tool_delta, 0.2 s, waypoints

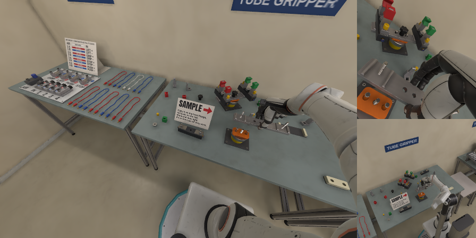R 434 483 400, 2 100 0, 37 -1 93, 44, tips 21 33 176, 33 98 178, 9 98 178, -14 61 80, -31 59 72. Base. Camera 643, 0 76 65, 100 0 0

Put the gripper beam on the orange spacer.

R537485499501501499485t502529493i498485496m499487495r500500500l501500500
